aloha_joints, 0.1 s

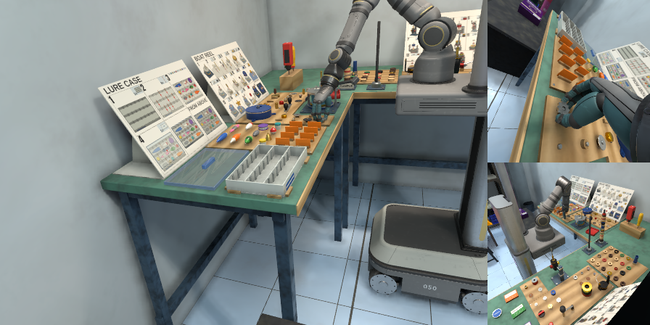R joints 17 41 46 121 46 -2 -93, 413 249 822, 2 2 -100, 50 86 3, 20, tips 12 21 105, 20 54 106, 5 53 106. Torso joints 531. Base. Camera 167 1428 1223, 40 -82 -42, -91 -39 -11
[0.297, 0.711, 0.805, 2.113, 0.806, -0.034, -1.616, 0.25, 0.012, 0.021, 0.105, 0.020, 0.054, 0.106, 0.005, 0.053, 0.106, 0.531, 0.000, 0.000, 0.000]

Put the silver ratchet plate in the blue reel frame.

[0.296, 0.711, 0.805, 2.112, 0.806, -0.034, -1.616, 0.20, 0.012, 0.021, 0.104, 0.020, 0.053, 0.105, 0.006, 0.045, 0.105, 0.531, 0.000, 0.000, 0.000]
